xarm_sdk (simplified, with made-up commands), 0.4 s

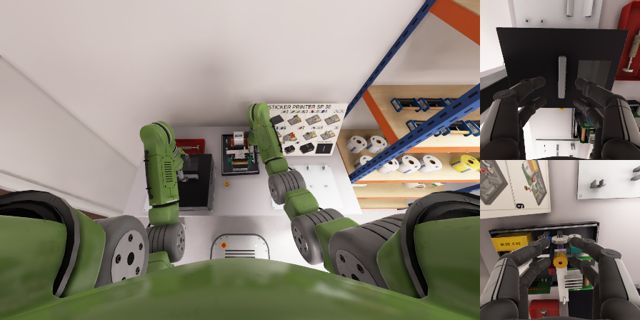R 577 -73 116, 0 -1 -100, -100 -1 0, 32, tips 18 -24 147, 18 24 147, -18 24 146, -18 -24 147. L 409 253 187, 0 0 -100, 100 0 0, 46, tips 18 31 147, 18 -31 147, -18 -31 146, -18 31 147. Base. Head 0 60. Camera 100 1 827, 50 0 -87, 0 -100 0
right.set_servo_cartesian([577.0, -73.3, 115.8, -180.0, -0.3, -89.4])
right.set_gripper_position(213)
right.move_thumb(18.4, -23.8, 146.5)
right.move_index(18.4, 23.8, 146.6)
right.move_middle(-18.4, 23.5, 146.5)
right.move_ring(-18.4, -24.2, 146.7)
left.set_servo_cartesian([408.6, 252.8, 187.5, 179.9, 0.0, 90.3])
left.set_gripper_position(310)
left.move_thumb(18.5, 31.0, 146.6)
left.move_index(18.4, -31.1, 146.6)
left.move_middle(-18.4, -31.3, 146.4)
left.move_ring(-18.4, 31.2, 146.6)
base.move(0.0, 0.0, 0.0)
head.move(0.1, 60.0)

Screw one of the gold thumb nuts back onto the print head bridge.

right.set_servo_cartesian([583.1, -72.2, 115.0, -180.2, -0.1, -71.6])
right.set_gripper_position(214)
right.move_index(18.4, 23.7, 146.6)
right.move_middle(-18.4, 24.1, 147.0)
right.move_ring(-18.4, -24.0, 146.7)
left.set_servo_cartesian([408.6, 252.8, 187.5, 179.9, 0.0, 90.2])
left.set_gripper_position(312)
left.move_thumb(18.5, 30.3, 146.5)
left.move_index(18.4, -30.6, 146.0)
left.move_middle(-18.4, -31.6, 146.4)
left.move_ring(-18.4, 31.6, 146.5)
base.move(-0.1, 0.1, 0.0)
